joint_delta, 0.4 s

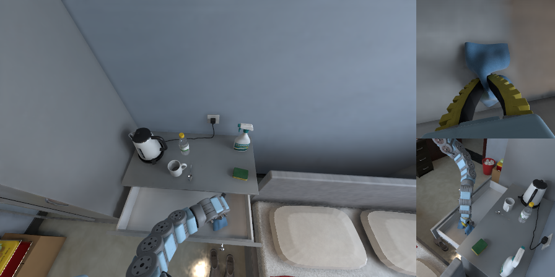R joints 5 -4 -24 22 -48 -26 -58, 395 165 715, 0 0 -100, 82 -58 0, 9. Torso joints 421. Base. Camera 257 62 1761, 30 50 -81, 86 -51 0

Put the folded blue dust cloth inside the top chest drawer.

R537503520477526520528499
